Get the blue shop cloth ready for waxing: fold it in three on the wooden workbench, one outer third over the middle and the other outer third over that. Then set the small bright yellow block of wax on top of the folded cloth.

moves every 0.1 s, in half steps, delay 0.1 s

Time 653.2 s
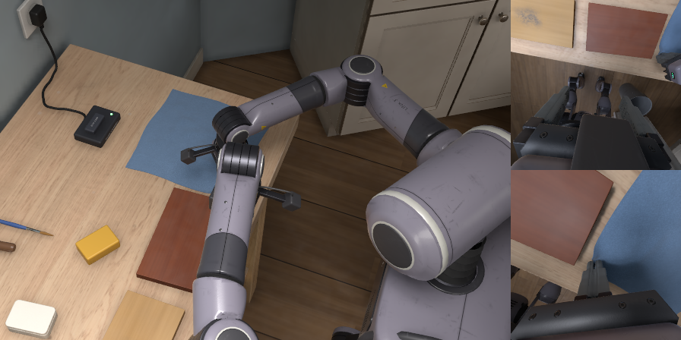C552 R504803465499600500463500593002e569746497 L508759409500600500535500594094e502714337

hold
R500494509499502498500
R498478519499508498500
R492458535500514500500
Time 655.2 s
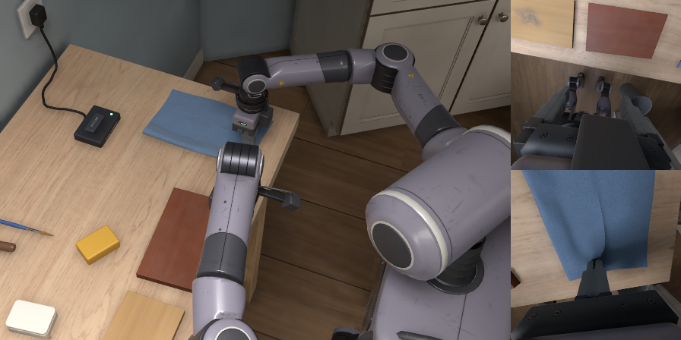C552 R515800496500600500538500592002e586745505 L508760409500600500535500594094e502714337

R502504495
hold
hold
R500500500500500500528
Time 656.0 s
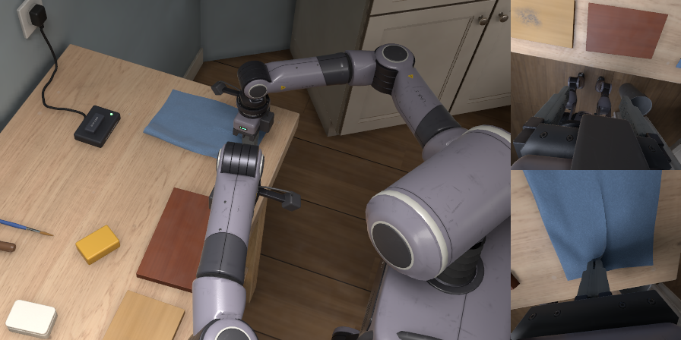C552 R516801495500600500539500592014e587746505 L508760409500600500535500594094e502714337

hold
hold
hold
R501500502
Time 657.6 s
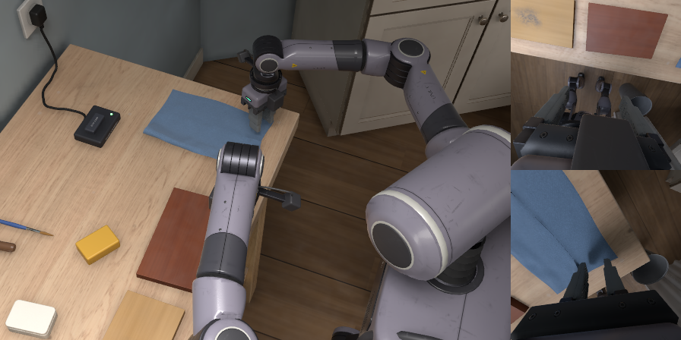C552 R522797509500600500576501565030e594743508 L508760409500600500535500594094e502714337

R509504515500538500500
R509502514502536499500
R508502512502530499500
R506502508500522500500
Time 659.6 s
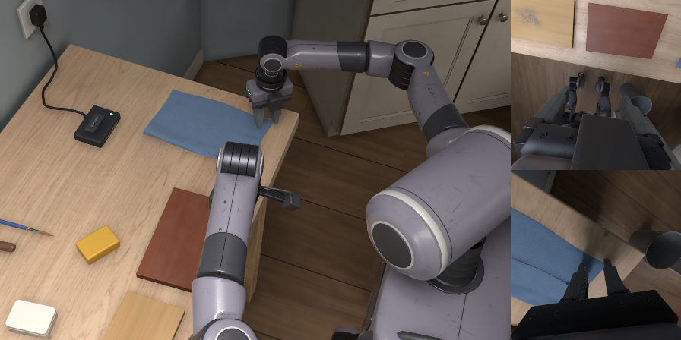C552 R525802515500600500594500535030e597745508 L508760409500600500535500594094e502714337

R500510500
R500500500
hold
hold
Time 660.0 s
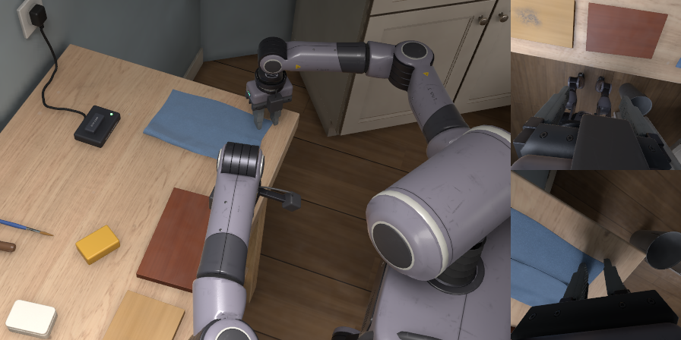C552 R525803515500600500594500535030e597745508 L508760409500600500535500594094e502714337

hold
hold
hold
R502502499
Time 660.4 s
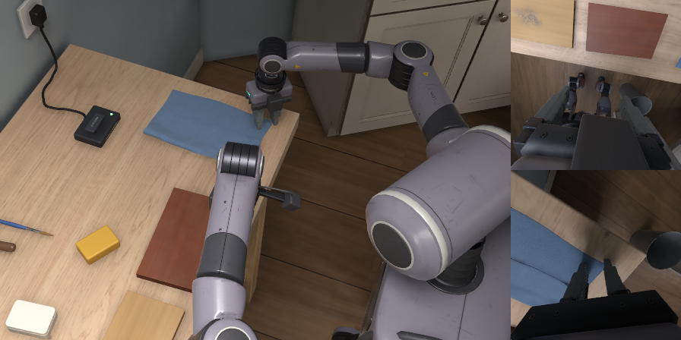C552 R525803515500600500594500535030e597745508 L508760409500600500535500594094e502714337

R502504499
hold
hold
R501504502499500498490
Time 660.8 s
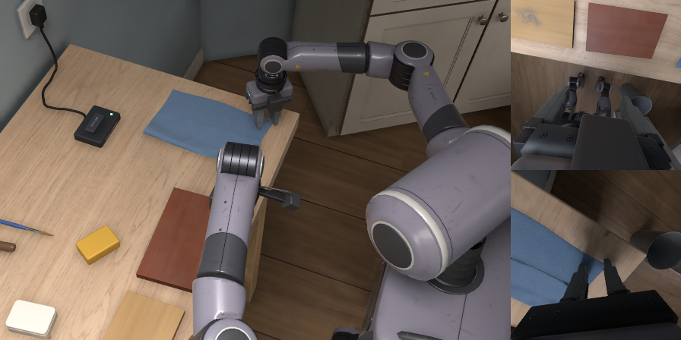C552 R525803515499600500594500535030e597745508 L508759409500600500535500594094e502714337

R501506502499500498490
R500506500500500500490
R502508499500500500490
R503508501499500498490
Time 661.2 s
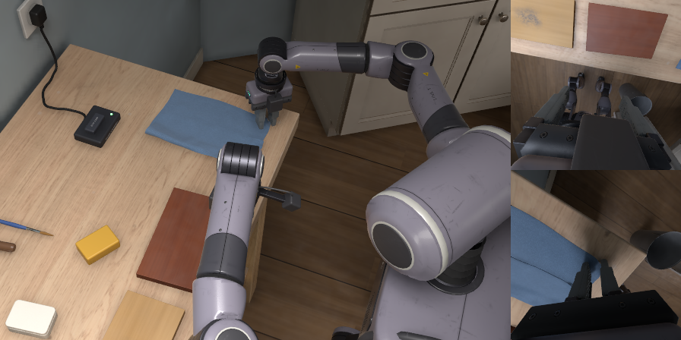C552 R525803515499600500594501535020e597745508 L508759409500600500535500594094e502714337

R503508501499500498490
R502508499499500498490
R502508499500500500495
R502508499499500498495
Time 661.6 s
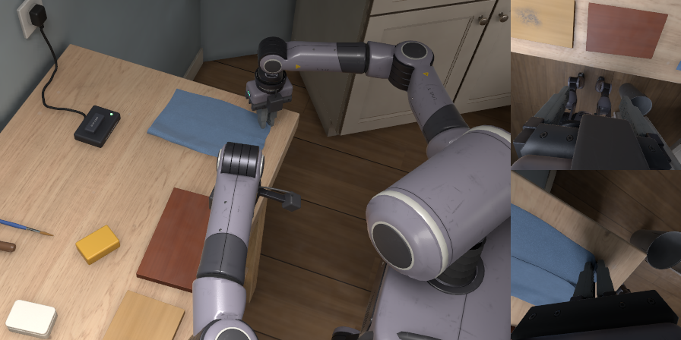C552 R525803515499600500594501535010e597745508 L508759409500600500535500594094e502714337

R503508501499500498495
hold
hold
hold
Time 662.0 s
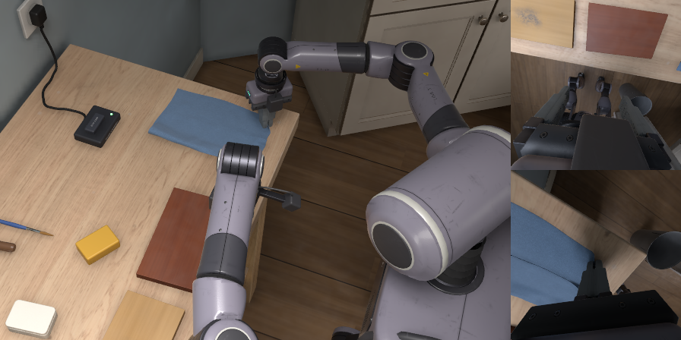C552 R525803515499600500594501535003e597746508 L508759409500600500535500594094e502714337

hold
hold
hold
hold
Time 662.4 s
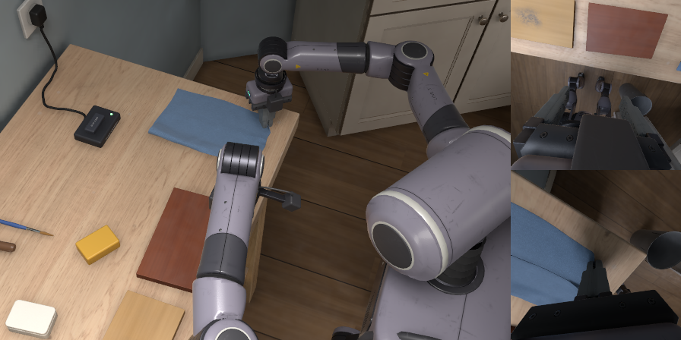C552 R525803515499600500594501535003e597746508 L508759409500600500535500594094e502714337

hold
hold
hold
hold
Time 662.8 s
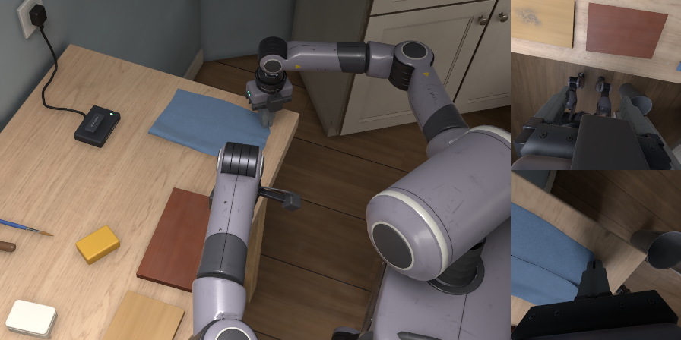C552 R525803515499600500594501535003e597746508 L508759409500600500535500594094e502714337

hold
hold
hold
hold
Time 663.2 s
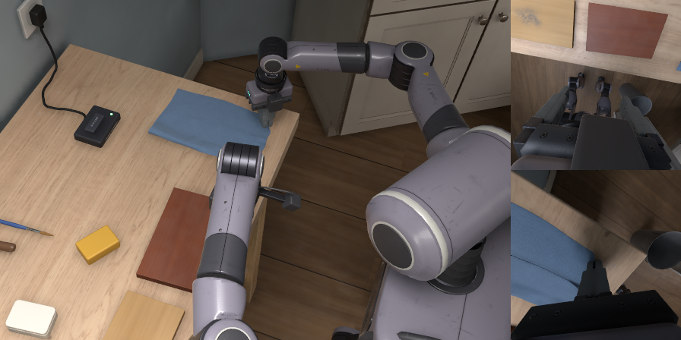C552 R525803515499600500594501535003e597746508 L508759409500600500535500594094e502714337

hold
hold
hold
hold
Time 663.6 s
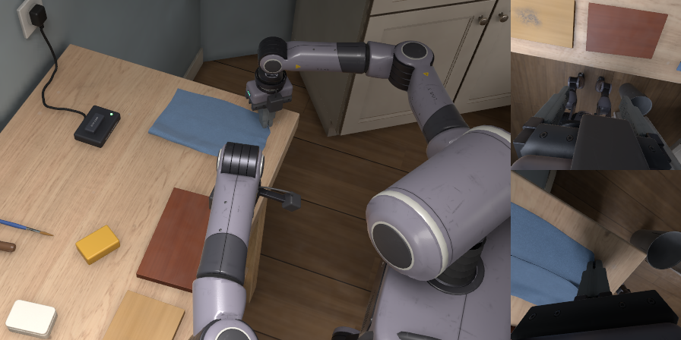C552 R525803515499600500594501535003e597746508 L508759409500600500535500594094e502714337

hold
hold
hold
hold
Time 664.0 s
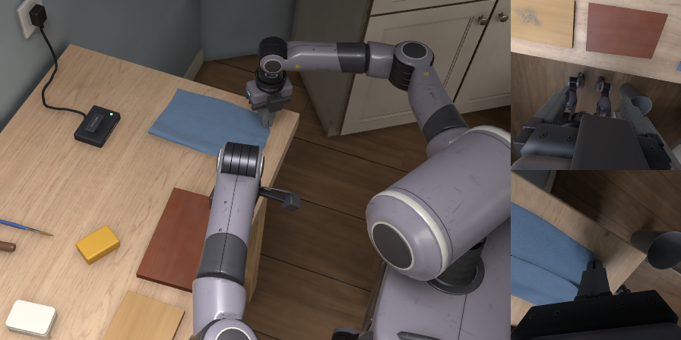C552 R525803515499600500594501535003e597746508 L508759409500600500535500594094e502714337

hold
hold
hold
hold
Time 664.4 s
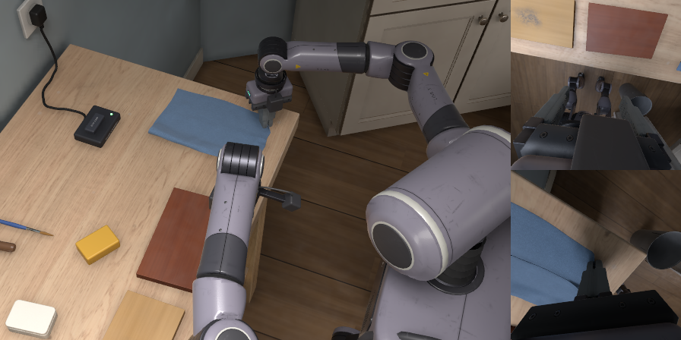C552 R525803515499600500594501535003e597746508 L508759409500600500535500594094e502714337

hold
hold
hold
hold
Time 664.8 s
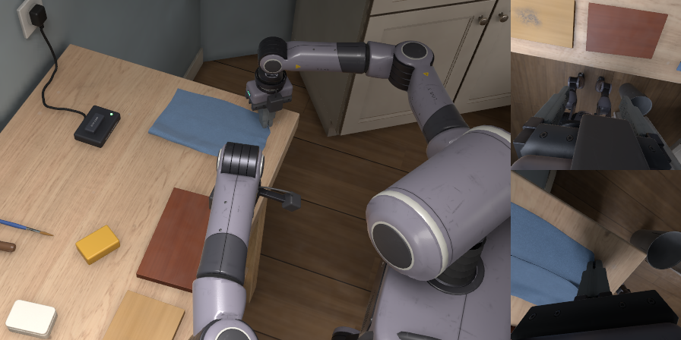C552 R525803515499600500594501535003e597746508 L508759409500600500535500594094e502714337

hold
hold
hold
hold
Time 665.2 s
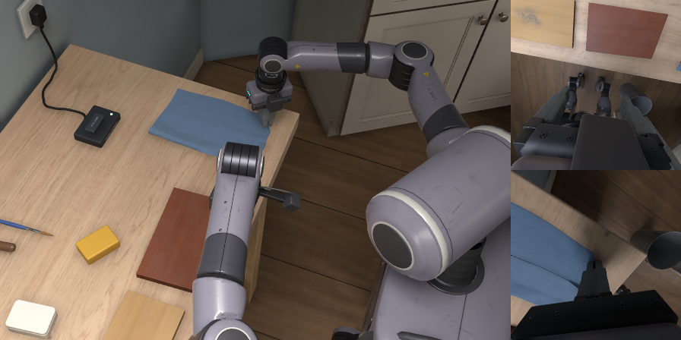C552 R525803515499600500594501535003e597746508 L508759409500600500535500594094e502714337

hold
hold
hold
hold
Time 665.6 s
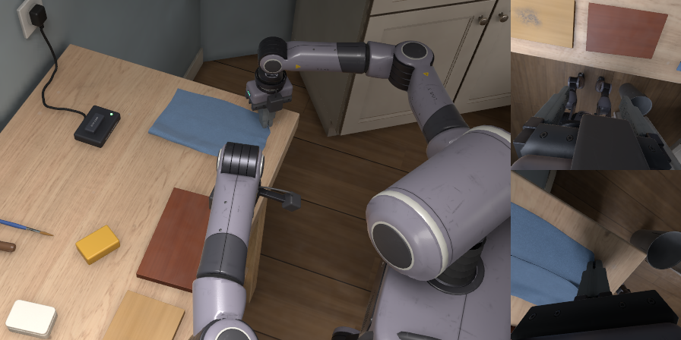C552 R525803515499600500594501535003e597746508 L508759409500600500535500594094e502714337

hold
hold
hold
R495494494501494497500
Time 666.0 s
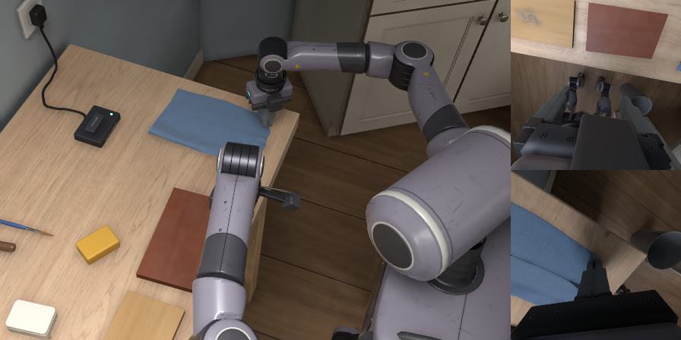C552 R525803515499600500594501535003e597746508 L508759409500600500535500594094e502714337

R482476486501490497500
R464454475500484500500
R451444466500478500500
R430454460502470499500
